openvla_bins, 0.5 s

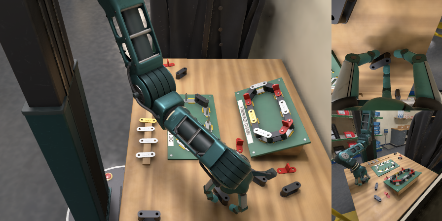R 164 238 795, -1 71 70, -51 60 -62, 40, tips 0 -28 152, 24 14 152, -24 14 153. Base. Camera 752, 1 -71 -70

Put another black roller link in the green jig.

128 130 130 128 128 128 48 128 135 127 122 125 127 134 124 128 128 128 128
